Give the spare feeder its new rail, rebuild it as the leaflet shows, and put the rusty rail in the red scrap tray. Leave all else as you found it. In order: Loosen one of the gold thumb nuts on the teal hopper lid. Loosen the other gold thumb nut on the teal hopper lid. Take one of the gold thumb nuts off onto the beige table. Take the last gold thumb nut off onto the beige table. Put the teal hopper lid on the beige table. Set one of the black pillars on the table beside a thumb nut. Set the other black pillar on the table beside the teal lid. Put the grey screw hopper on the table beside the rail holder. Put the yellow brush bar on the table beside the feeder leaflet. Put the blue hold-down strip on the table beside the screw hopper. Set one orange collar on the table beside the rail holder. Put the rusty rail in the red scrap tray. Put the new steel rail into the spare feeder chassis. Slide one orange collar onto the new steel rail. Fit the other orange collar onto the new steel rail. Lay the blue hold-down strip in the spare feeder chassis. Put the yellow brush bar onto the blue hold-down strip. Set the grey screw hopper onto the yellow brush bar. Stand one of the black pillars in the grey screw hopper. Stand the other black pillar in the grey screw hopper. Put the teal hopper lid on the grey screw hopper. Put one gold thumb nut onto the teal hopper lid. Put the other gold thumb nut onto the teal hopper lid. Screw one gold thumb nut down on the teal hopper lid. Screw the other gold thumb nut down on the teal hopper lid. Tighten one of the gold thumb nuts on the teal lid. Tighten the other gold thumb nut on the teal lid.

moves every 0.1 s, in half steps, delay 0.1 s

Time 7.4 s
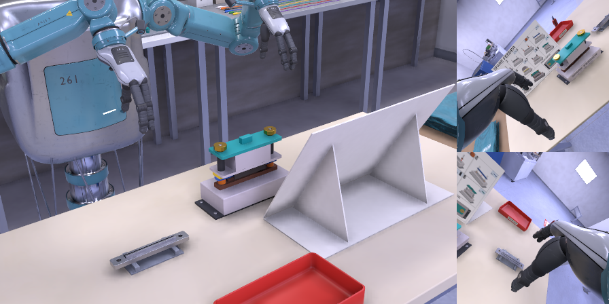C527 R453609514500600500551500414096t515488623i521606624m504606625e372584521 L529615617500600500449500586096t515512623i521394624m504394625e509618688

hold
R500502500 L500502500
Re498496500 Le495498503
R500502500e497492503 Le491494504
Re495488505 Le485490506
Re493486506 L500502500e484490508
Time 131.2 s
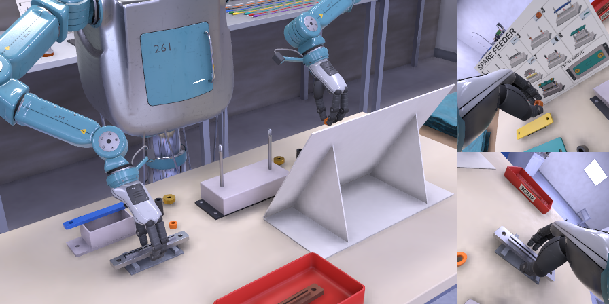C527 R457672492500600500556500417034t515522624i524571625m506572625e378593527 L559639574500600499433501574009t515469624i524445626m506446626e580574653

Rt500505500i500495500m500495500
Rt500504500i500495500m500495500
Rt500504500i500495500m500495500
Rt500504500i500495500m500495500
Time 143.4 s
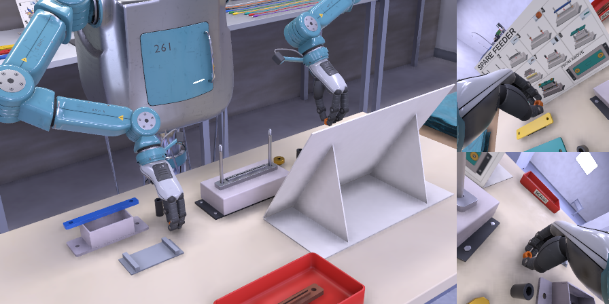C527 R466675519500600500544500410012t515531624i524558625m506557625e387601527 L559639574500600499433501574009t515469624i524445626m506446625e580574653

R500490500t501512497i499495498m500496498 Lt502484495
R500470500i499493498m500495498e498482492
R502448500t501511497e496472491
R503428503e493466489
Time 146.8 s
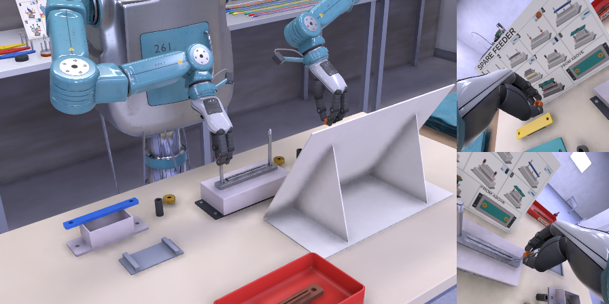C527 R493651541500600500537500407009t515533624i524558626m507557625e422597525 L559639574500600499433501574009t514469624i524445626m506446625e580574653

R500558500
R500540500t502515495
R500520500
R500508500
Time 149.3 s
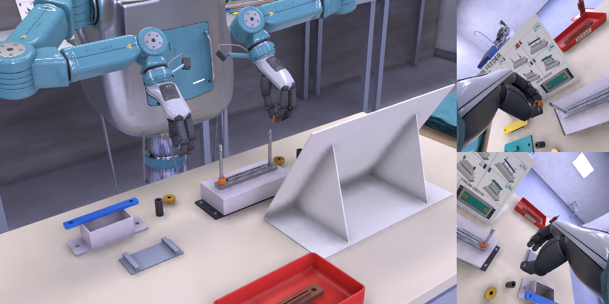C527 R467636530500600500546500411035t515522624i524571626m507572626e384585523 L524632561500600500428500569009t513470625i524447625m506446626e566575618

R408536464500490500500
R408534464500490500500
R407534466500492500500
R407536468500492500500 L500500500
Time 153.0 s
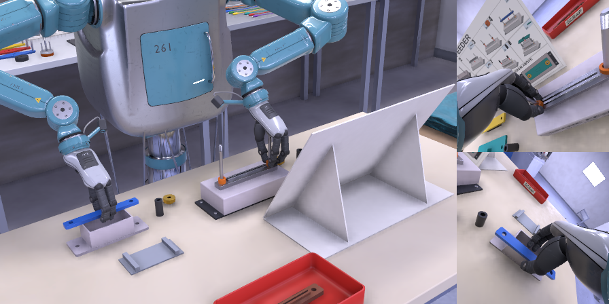C527 R429664516500600500557500418027t515526625i524567626m507568626e351580543 L522659560500600500428500569010t515471625i525446626m506446626e563589616

Rt500505500i500494500m500494500 Lt500501500i500498500m500498500
Rt500505500i500494500m500494500 Lt500501500i500498500m500497500
Rt500504500i500494500m500494500 Lt500502500i500497500m500497500
Rt500499500i500498500m500494500 Lt500507499i500488499m500487499
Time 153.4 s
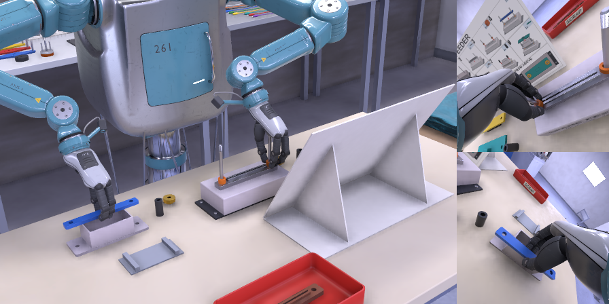C527 R429664516500600500557500418017t515530625i524562626m507562626e351580543 L522660560500600500428500569015t515473625i525443626m506443626e563589616

Rt500505499i499497499m499497499 Lt500511500i499484499m500484500
Rt501512497i499495498m499496498 Lt500515500i499481499m500481500
Rt502518494i498493497m499495496 Lt500511500m500487500
Rt502518494i499492497m500494496 L500500500t500505500
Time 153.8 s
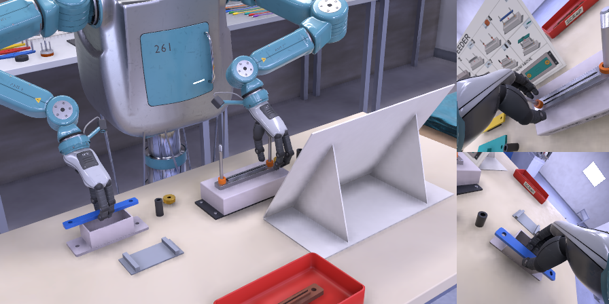C527 R429664516500600500557500418015t515530625i524561626m506561626e351580543 L522660560500600500428500569048t515486625i524424625m506424626e563589616

Ri499491497m500492496 Lt500499500
Rt501516495i499490497 Li500499500
hold
R502488500 L500482500
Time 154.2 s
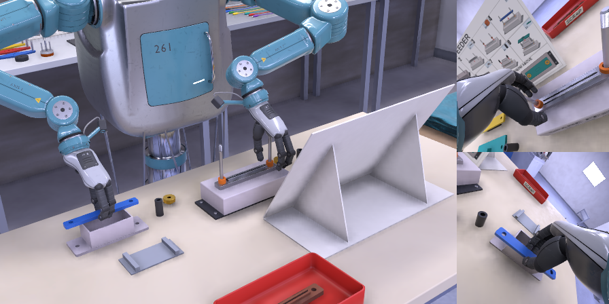C527 R429664516500600500557500418015t515531624i525561626m507561625e351580543 L522660560500600500428500569050t515486625i524421625m506421625e563589616

R504470501 L500452500
R520452505 L500426500
R545440513 L500416500e510450499
R567436518e537504466 L504412501e511446503
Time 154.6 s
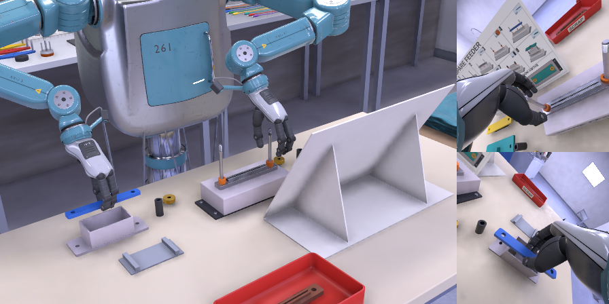C527 R433655517500600500557500418015t515531624i525561626m507561625e351579542 L522646560500600500428500569049t515485625i524421625m506421625e565582617

R580440521 L511412503e513446509
R586440521 L533432514500502500500
R586442523 L565468529500504500500
R588442523 L587500540500506500500
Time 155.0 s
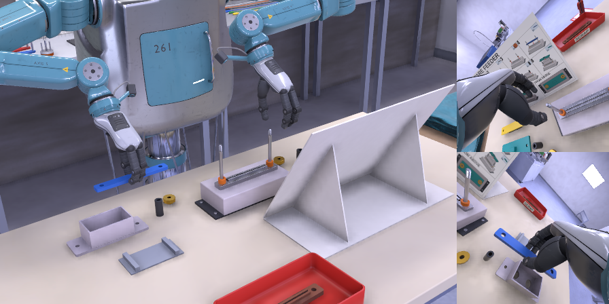C527 R451642522500600500557500418015t515531624i525561626m507561625e365582531 L530632563500600500429500570049t515485625i524421625m506421625e571574625

R589444525500502500500 L594522544500510500500
R588452531e608498454 L591536543502510500500e537504606
R590466539 L589544541502510500500e525508599
R592480545 L587546542500508500500e519510598
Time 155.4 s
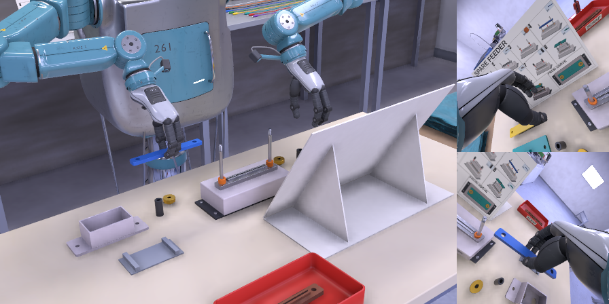C527 R470632528500600500557500418015t515531624i525561626m507561625e387582521 L549639572500600500434500575049t515485625i524421625m506421625e579575647

R592492553 L588548544500508500500e512510594
R590498555 L587548542500508500500e506506587
R590500555500500500500 L587548542498508500500
R590500555 L585548542498510500500
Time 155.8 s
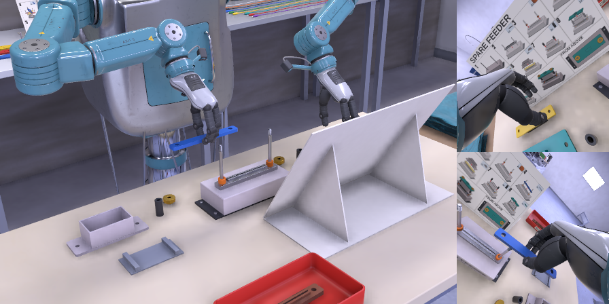C527 R490631540500600500557500418015t515531624i525561626m507561625e414585520 L568649581500600500439500579049t515485625i524421625m506421625e580577665

R590500555 L585546542500510500500
R576506549e592506528 L571548536500508500500
R555520536 L547554523
R532522519 L524544512
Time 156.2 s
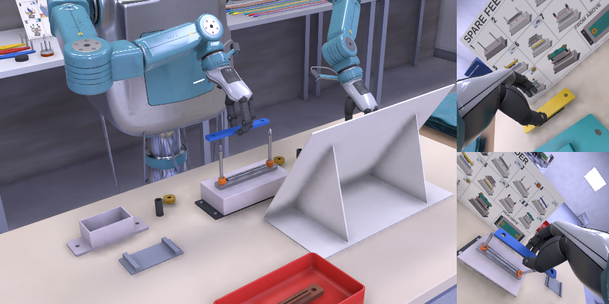C527 R506633550500600500556500417015t515531624i525561626m507561625e434587526 L583660589500600500444500583049t515485625i524421625m506421625e579579674

R512514507 L509520502
L502504500
Rt503517495
hold
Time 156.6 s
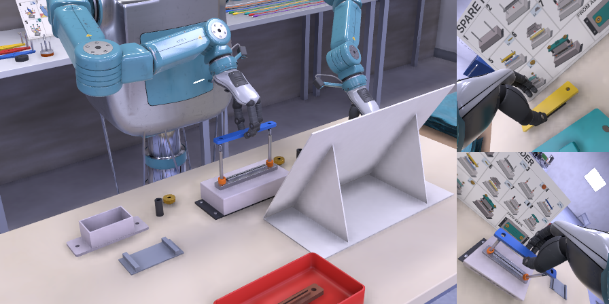C527 R508635551500600500557500418015t515531624i525561626m507561625e435588527 L584663589500600500444500583049t515485625i524421625m506421625e579580674

hold
R500502500500506500500 L500516498
R498504500500508500500 L500534498500502500500
R500506500500506500500 L500540498
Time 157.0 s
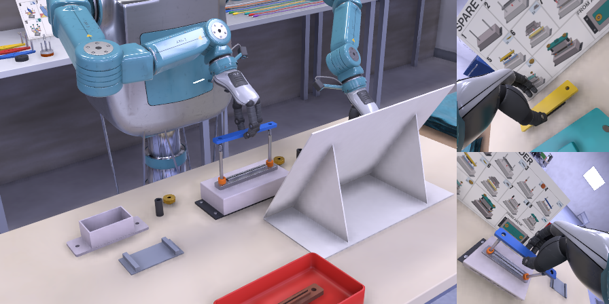C527 R507636551500600500554500416015t516531624i525561626m507561625e436589527 L584666589500600500444500583049t515485625i524421625m506421625e579582673

R500506500 L500536500
R500508500 L498526500
R500510502 L498516500
R500512500 L500508500
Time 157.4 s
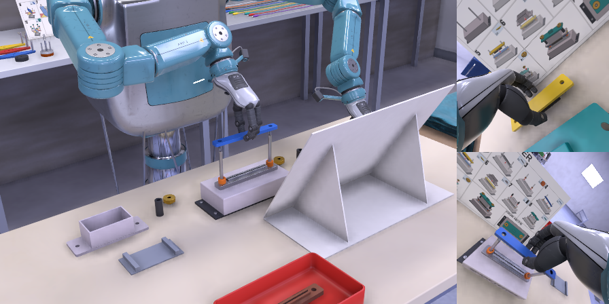C527 R508637551500600500553500415015t516531624i525561626m507561625e436590527 L584672589500600500445500583049t515485625i524421625m506421625e579584671

R500512500
hold
hold
hold
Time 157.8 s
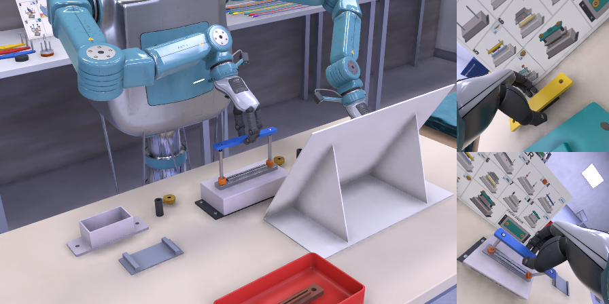C527 R508639551500600500553500415015t515531624i525560625m507561625e436591527 L584673589500600500445500583049t515485625i524421625m506421625e579585671

R500524500
R500548500
R500558500e495524505
R498558500e498522507
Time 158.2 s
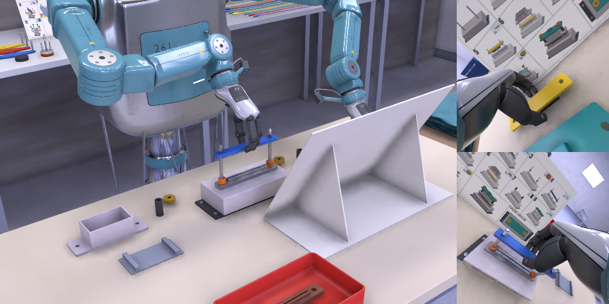C527 R508647551500600500553500415015t515531624i525560625m507561625e435594528 L584673589500600500445500583049t515485625i524421625m506421625e579585671

R500556500 Le502492493
R500550500
R500534500
R499518502
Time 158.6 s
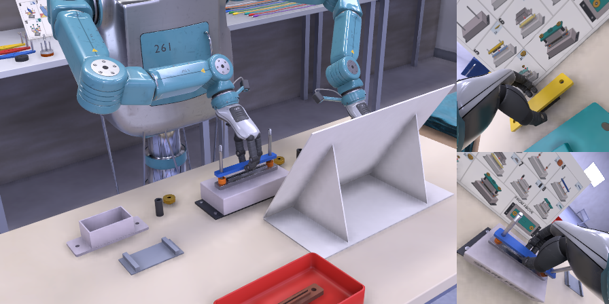C527 R507657551500600500553500415015t515531624i525560625m507561625e435599530 L584672589500600500445500583049t515485625i524421625m506421625e579583670

R500506500
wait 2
R500502500t501509498i499495499m499496499 Lt500495499i500505500m500505500
Rt499500500i500499500m500499500
Rt500499500i500501500m500501500 Lt500495500i500505500m500505500
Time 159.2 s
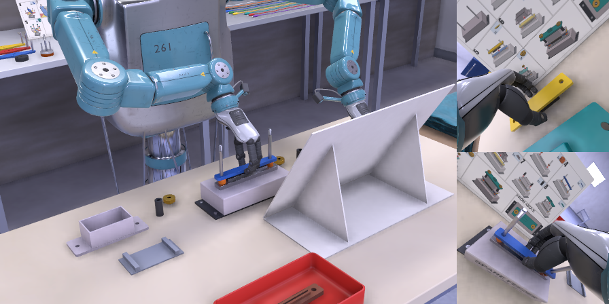C527 R508658551500600500553500415015t515530624i525561626m507561625e434600530 L584672589500600500445500583045t515483624i524424625m506423625e579583670

Rt500499500i500502500m500502500 Lt500496500i500505500m500505500
Rt500498500i500503500m500503500 Lt500497500i500505500m500505500
Rt500498500i500503500m500503500 Lt500496500i500505500m500505500
Rt500492500i500509500m500508500 Lt500496500i500505500m500505500
